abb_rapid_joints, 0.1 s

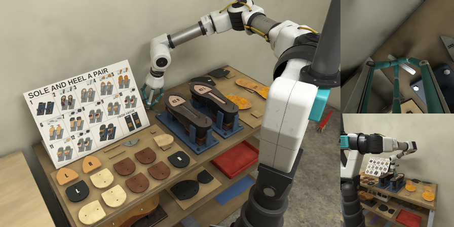R joints 93 44 -114 82 -98 56 46, 644 -230 13, 26 -1 -96, -96 5 -26, 2, tips 0 -2 198, 10 2 199, -10 2 199. Torso joints 364. Base. Camera -24 621 823, 42 -66 -62, -84 -54 0
MoveAbsJ [92.6,43.8,-113.6,82.2,-98.1,55.8,46.3], vmax, fine, tool0;
g_MoveTo 1.8;
Set_thumb [0.0,-1.9,197.5];
Set_index [9.9,2.1,199.3];
Set_middle [-9.7,2.0,199.1];
Set_torso [363.6];
Set_base [0.0,0.0,0.0];

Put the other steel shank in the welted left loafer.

MoveAbsJ [94.4,44.9,-113.2,84.1,-97.6,57.6,46.5], vmax, fine, tool0;
g_MoveTo 0.0;
Set_thumb [0.0,0.2,196.9];
Set_index [-2.4,-1.5,195.3];
Set_middle [2.5,-1.5,195.1];
